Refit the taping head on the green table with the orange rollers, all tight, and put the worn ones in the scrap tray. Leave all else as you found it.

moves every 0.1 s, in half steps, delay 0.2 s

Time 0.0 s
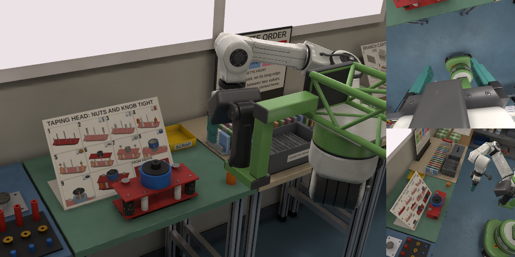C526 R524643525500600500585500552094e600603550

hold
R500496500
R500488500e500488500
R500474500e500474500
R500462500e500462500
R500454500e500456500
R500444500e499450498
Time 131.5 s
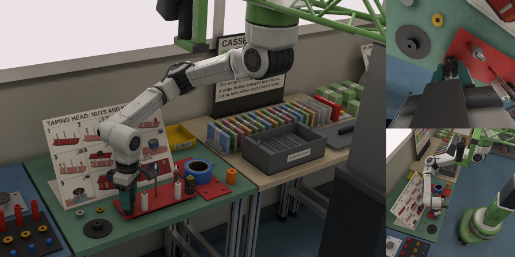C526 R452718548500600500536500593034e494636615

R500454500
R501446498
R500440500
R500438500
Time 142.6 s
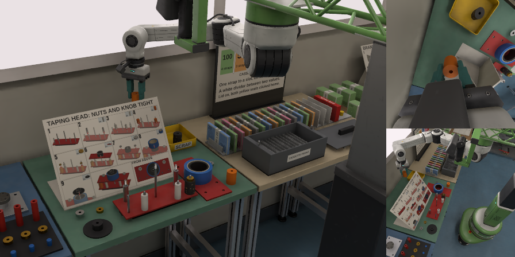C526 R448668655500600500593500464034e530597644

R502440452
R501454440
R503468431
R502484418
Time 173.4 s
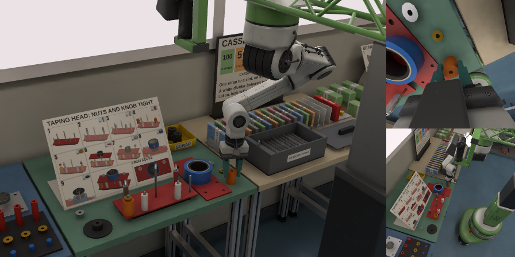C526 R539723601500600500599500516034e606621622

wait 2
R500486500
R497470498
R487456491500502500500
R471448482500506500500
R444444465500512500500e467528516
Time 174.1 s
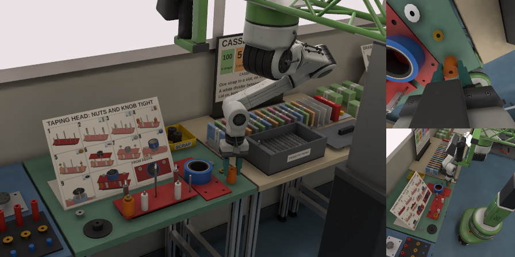C526 R538719600500600500599500516034e606619623

R420442450500516500500e438558522
R406446443500518500500e411576525
R402448440500518500500e392582524
R404452442500518500500e380582518
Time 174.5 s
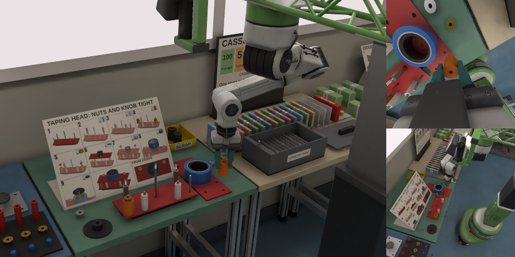C526 R525707593500600500600500506034e595628627

R411456446500518500500e377576508
R429470455500516500500
R449488469500510500500e421526505
R473506483e453500511
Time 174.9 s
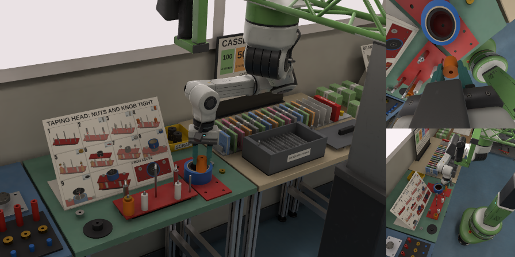C526 R506698581500600500600500493034e571644630

R489516495502502501500e480490511
R498516499e495494507
R500510500
hold
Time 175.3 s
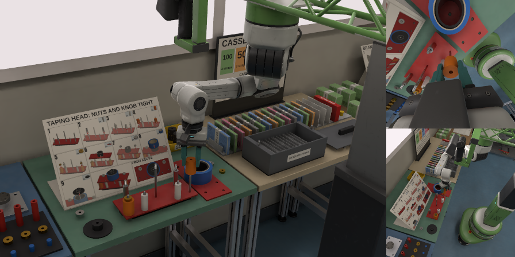C526 R501699578500600500599500490034e564643631

hold
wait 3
R500502500
R500504500
R500508500
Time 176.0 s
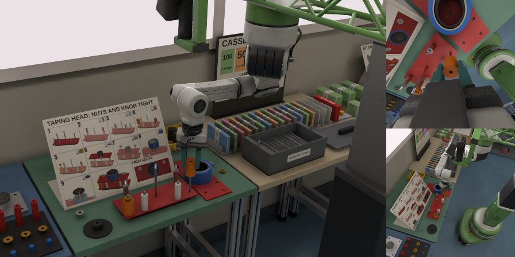C526 R501700578500600500599500490034e564643631

R502508501
R503510500
R500510500
R500508500
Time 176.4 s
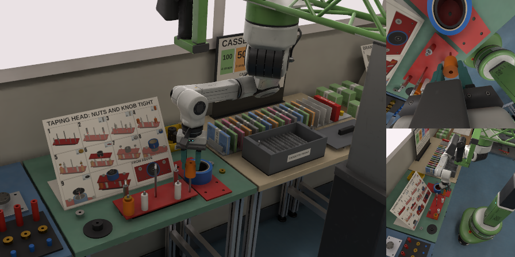C526 R501702578500600500599500490034e564643631

hold
hold
hold
R500510500
R500522500
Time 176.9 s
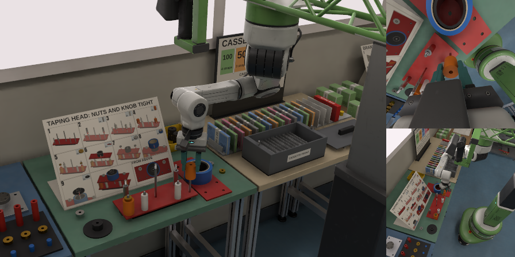C526 R501703578500600500599500490034e564644631

R500536500
R500544500e511514488
R500546500e509516487
R498542499e507514490
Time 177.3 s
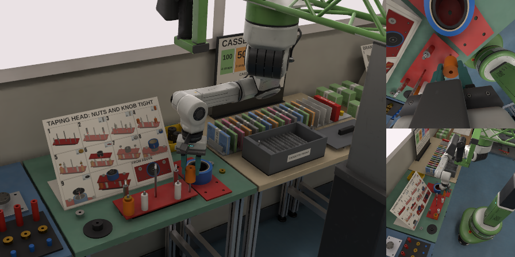C526 R501709578500600500599500490034e565645630

R501532498
R501522498
R500512500
R500506500497500500515
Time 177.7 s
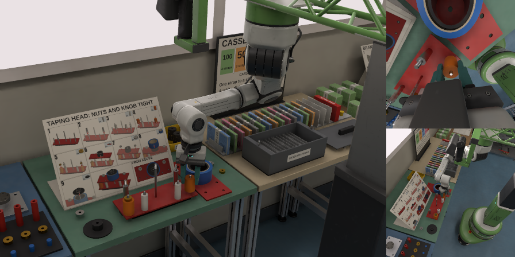C526 R501717578500600500599500490034e566648628

R500502500
R500500500500500500500
R500500500
hold
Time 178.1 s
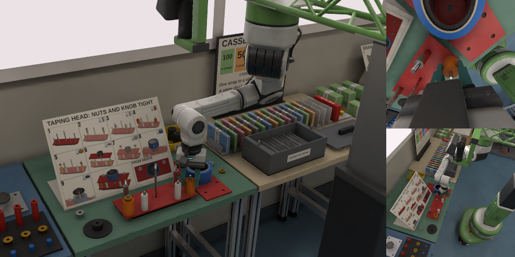C526 R501718578500600499599500490034e566648628

hold
hold
hold
R500486500
R500472500500500500488
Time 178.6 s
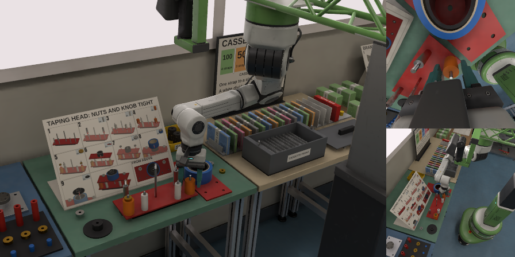C526 R501718578500600500599500490049e566648628

R500454500e499490509
R502442504e500486510
R513444516e517474514
R527454534e538460515
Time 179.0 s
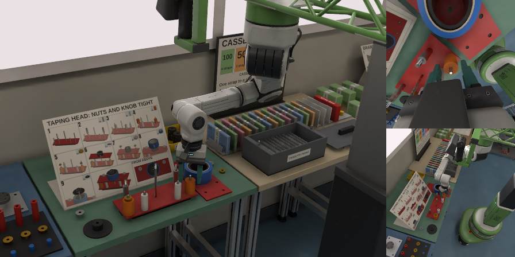C526 R501711578500600500599500490047e566645629

R545468557e571442514
R560480574e597428505
R568494587e609422494
R573502591e606422482
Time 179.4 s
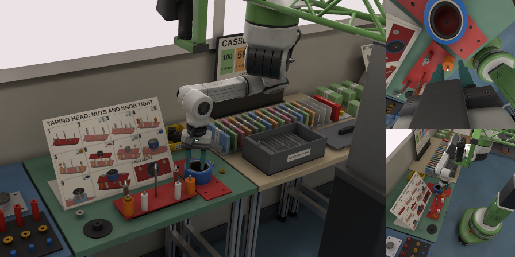C526 R508703587500600500599500490037e580634632

R572510593e599430475
R568518587e582442470
R558528573e561462472
R548536561e541480477
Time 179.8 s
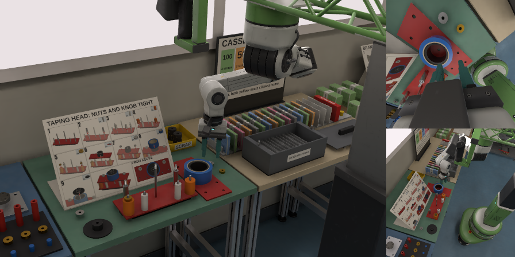C526 R522704606500600500599500490037e600620627

R533546540e522502483
R519552526e508516489
R507564510e495536489
R503572502e489544492
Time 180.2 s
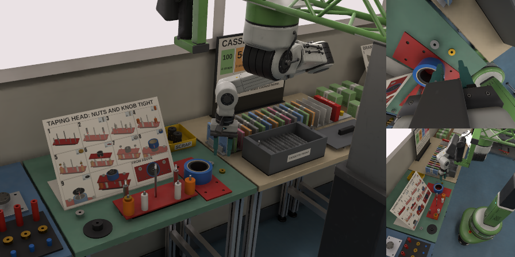C526 R531712617500600499599500490037e606619624

R501560498e487538494
R500538500e491524496
R500518500e497512498
hold
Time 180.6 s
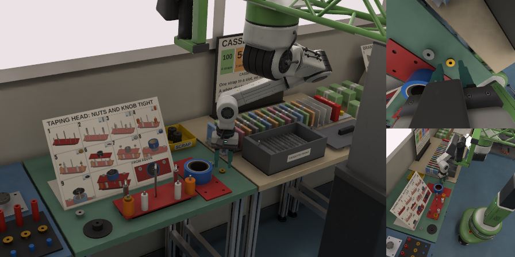C526 R532725618500600500599500490037e604626622

hold
hold
hold
R499506502
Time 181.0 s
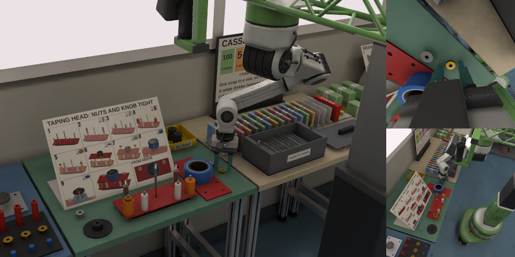C526 R532727618500600500599500490037e604627622

R499512502500500500462
R500514500
R500510500
hold
hold
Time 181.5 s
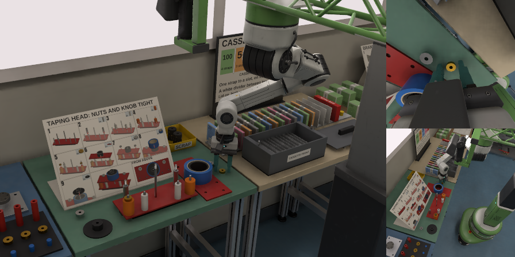C526 R532729618500600500599500490037e603628622

hold
hold
hold
hold
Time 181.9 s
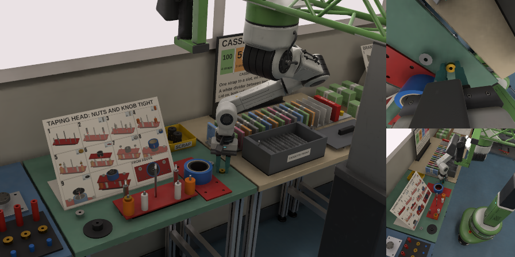C526 R532729618500600500599500490022e603628622

hold
R500486500
R498470499
R495448494
R489434485500498500500e507470507
R478434469e495480511
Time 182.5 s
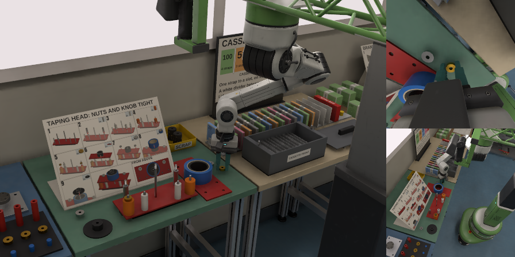C526 R531724617500600500599500490022e604625623

R465444453500496500500e478496517
R449458434500494500500e454518524
R437470419500492500500e434540527
R429474410500490500500e415556526
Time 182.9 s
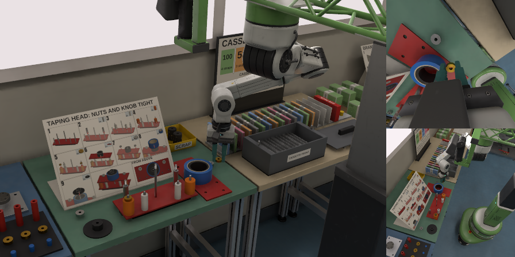C526 R524712608500600500600500493022e600623626

R427476406500490500500e399562524
R428478407500492500500e390562517
R435480412500492500500e389562507
R448482431500494500500e408550498
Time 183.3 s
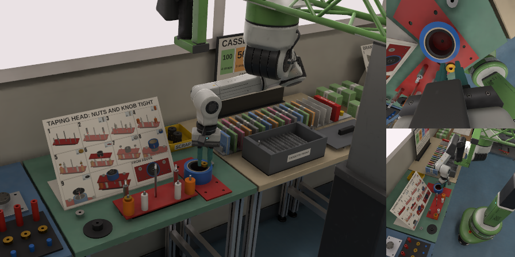C526 R509707589500600500600500499022e580636631

R461490451500496500500e432536496
R480500473e463520496
R491510489e488510496
R498512496e500506497
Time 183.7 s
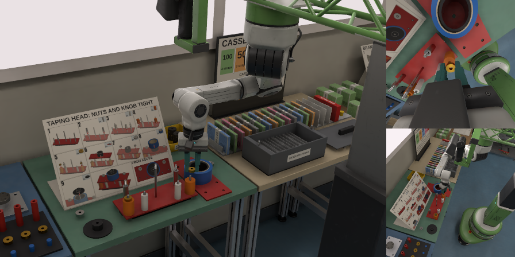C526 R501705578500600500600500502022e565644631

R500508500e501502498
Re503500500
hold
R500500500
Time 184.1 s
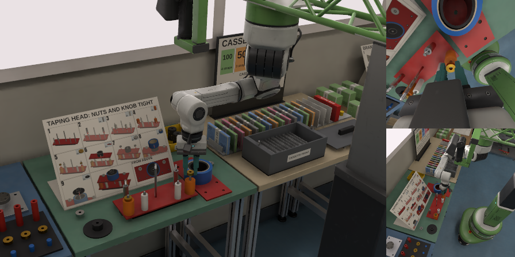C526 R501707578500600500600500502022e565644630

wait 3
R500502500
R501506498
R501508498
R500510500
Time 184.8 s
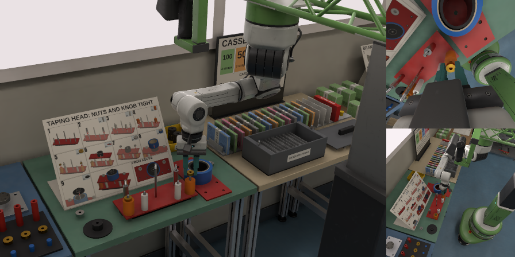C526 R501707578500600500600500502022e565644630

R500512500
R500512500
R500510500
R500510500
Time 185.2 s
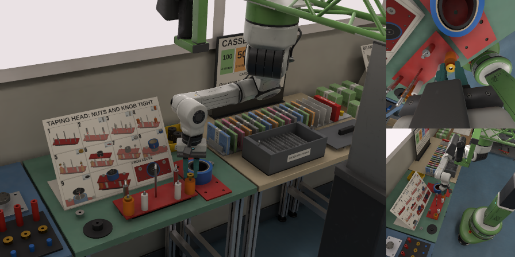C526 R501710578500600500600500502022e565645630

R501510498
R500510500500498500515
R500506500
R498502499500500500500
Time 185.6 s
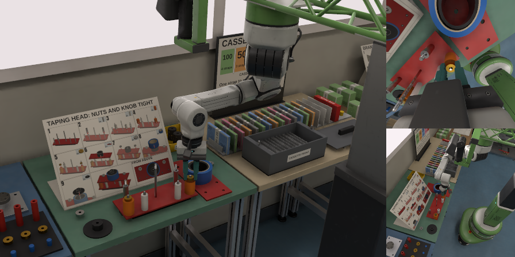C526 R501712578500600500600500503022e565645630

hold
hold
hold
hold
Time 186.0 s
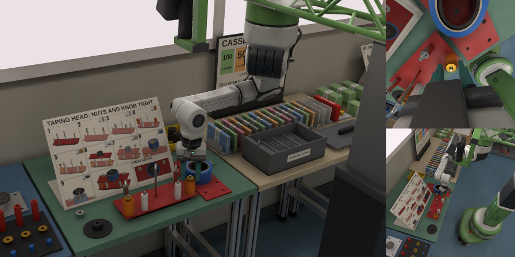C526 R501712578500600500600500503037e565645630

hold
R502488501
R502474501500500500492e503496502
R504464505500498500500e505490506
R508464513500494500500e509480511
R517476534500484500500e528458520
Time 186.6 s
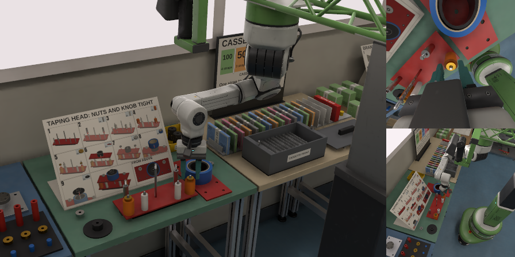C526 R501709578500600500600500503037e565644630

R528490557500474500500e547438524
R538506581500464500500e564420524
R546516594500458500500e570412518
R549522601500456500500e566414510
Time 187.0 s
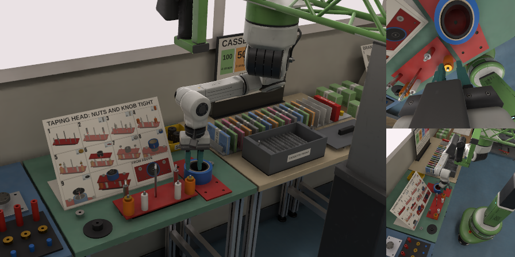C526 R505705587500600500599500517029e574632635

R546522594500458500500e554426504
R536524574500468500500e537452499
R525526552500478500500
R513526526500488500500
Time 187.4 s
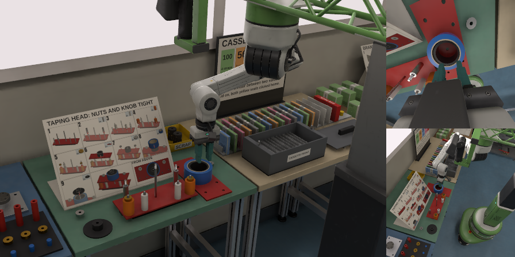C526 R515709607500600500589500546029e585617636

R504522508
R500514500
R498508499
hold
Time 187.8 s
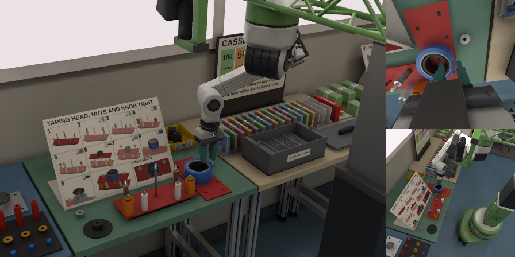C526 R517715611500600500585500552029e586618636

hold
hold
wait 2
R500514500
R501526498
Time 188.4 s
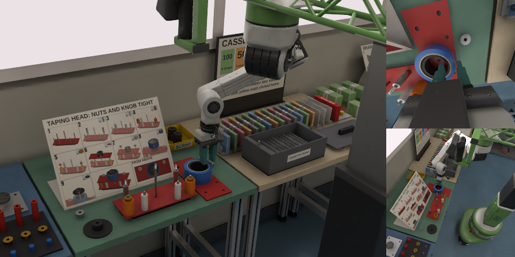C526 R517715611500600500585500552029e586618636

R501530498
R500526500500500500470
R500518500
R500512500
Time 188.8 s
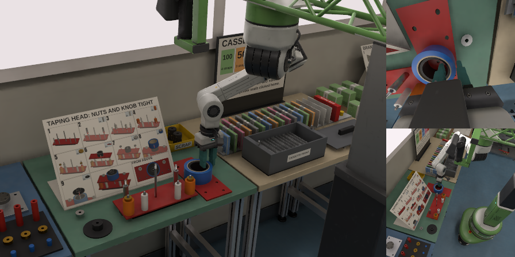C526 R517720611500600500585500552029e585621635

hold
hold
hold
hold
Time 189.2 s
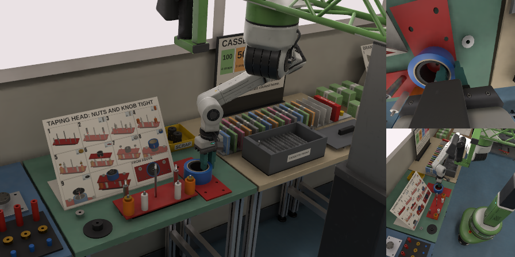C526 R517722611500600500585500552021e585622635

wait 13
R500486500500500500500
R500468500e509484501
R498440499e514466505
R500420500e518452506
R498408499
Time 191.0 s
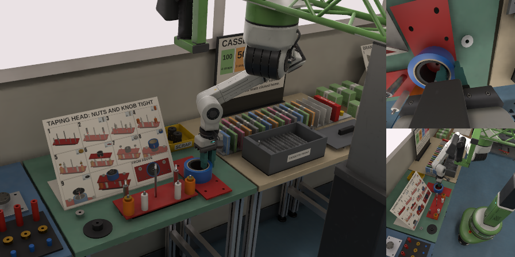C526 R517719611501600500585499552021e585619636

R498408499
R496410495499504502500
R496412492499508502500
R490420486499512502500e503460502
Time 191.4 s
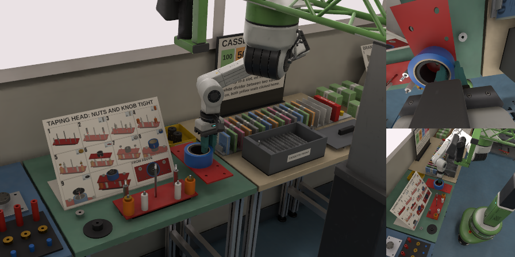C526 R517701611501600500585499552021e587606638

R484432481500516500500e493474507
R479446475500522500500e483490510
R475454470499526502500
R471466462499530502500
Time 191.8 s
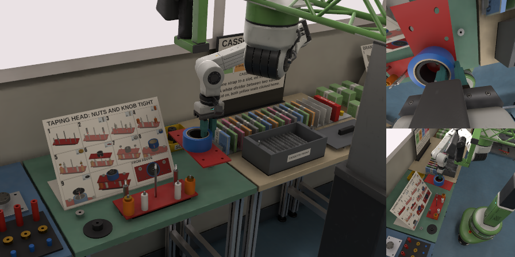C526 R514685608501600500590499543021e585600639

R467476460499534502500
R467486457499536502500
R469492458499536502500
R467498457500536503500
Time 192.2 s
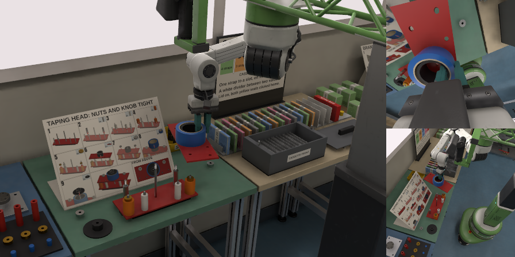C526 R508679601501600500598499521021e576604642

R467500457500536503500e445544505
R467500457499536502500
R467498457499536502500
R466500458499536502500
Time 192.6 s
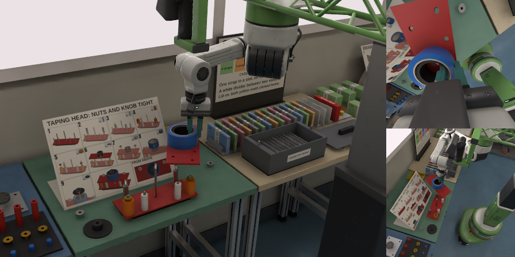C526 R502680592501600500600499494021e563613644

R466500458500536503500
R466500458500538503500
R467498457499536502500
R467498457499536502500
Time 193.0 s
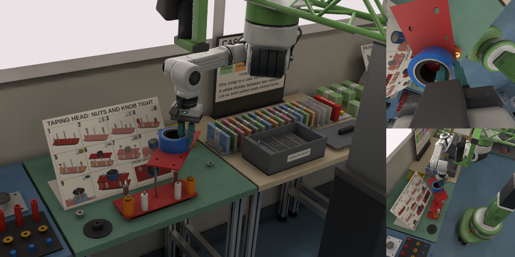C526 R495681583501600500594499467021e549620643

R467498457500536503500e441540480
R467500457500536503500e440538477
R467500460500536503500e438518483
R467500460502536501500e429498486
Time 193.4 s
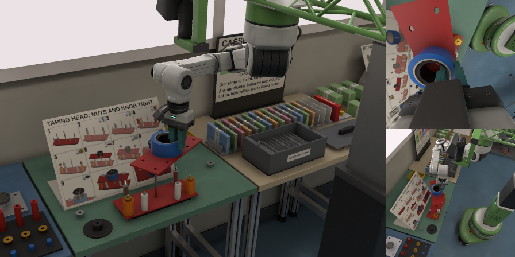C526 R488681574501600500582499443021e536629639

R467498460502536501500e432502481
R469498461502534501500e442514478
R474498464500530503500e449506481
R481502474500520503500e461490489
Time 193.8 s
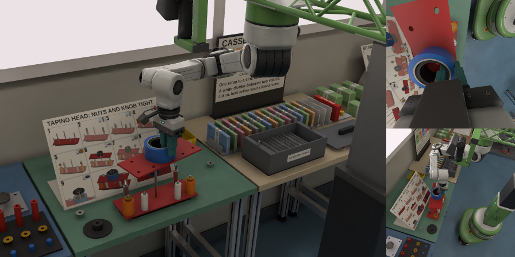C526 R481682566501600500564499423021e523631635

R489502487502510501500e474482499
R495504497500504500500e488490499
R498502499
hold
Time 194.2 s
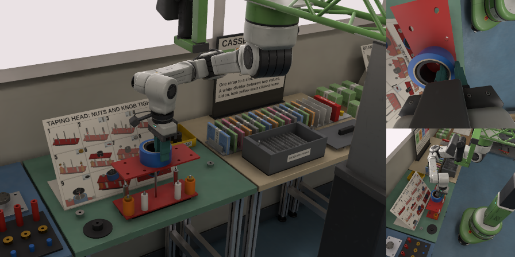C526 R477683561501600500553499415021e517629633

R502496501
hold
R500496500
hold
R500496500
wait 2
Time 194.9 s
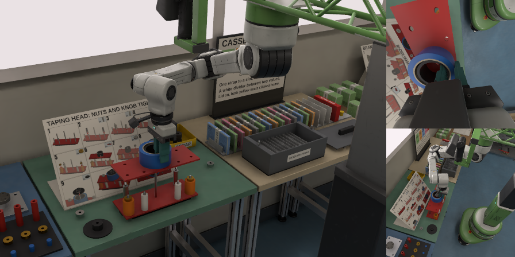C526 R477684561501600499553499415021e518629633

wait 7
R500498500
R500500500
R500502500
R499504502
R500504500
R500504500
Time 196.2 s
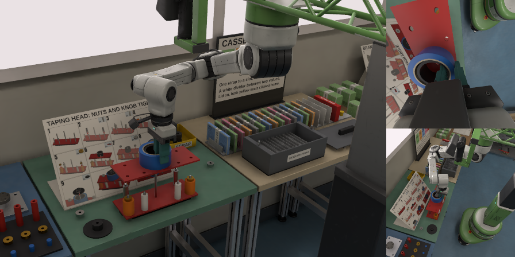C526 R477685561501600499553499415021e518630633

R501504498
R500504500
R500502500
hold
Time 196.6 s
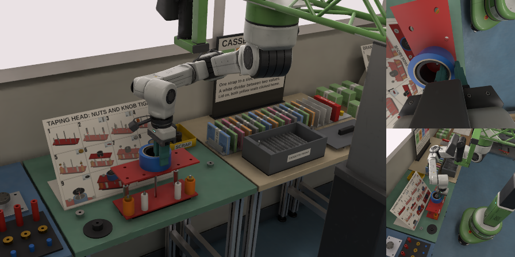C526 R477687561501600499553499415021e518631633

hold
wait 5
R500504500
R500516500
R500528500
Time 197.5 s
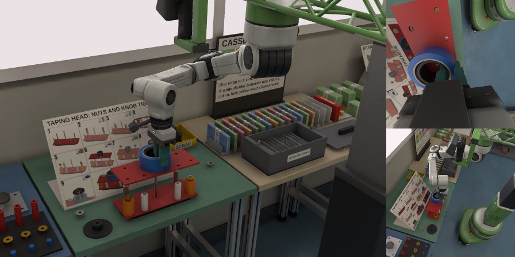C526 R477688561501600499553499415021e519631633

R502532501
R500526500
R500516500
R500506500
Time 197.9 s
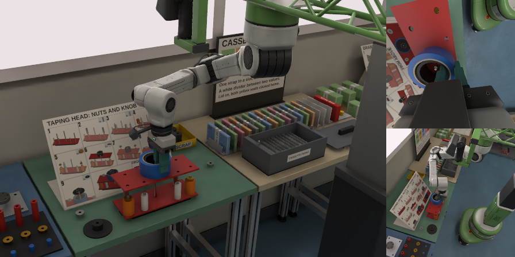C526 R477695561501600499553499415021e520634632

R502502501
hold
hold
hold
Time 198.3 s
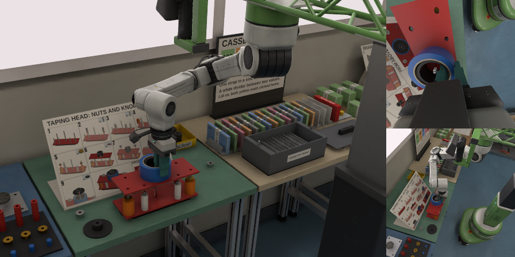C526 R477697561501600499553499415021e520634632

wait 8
R500496500
R500498500
R500500500
R500502500
R500504500
R500506500
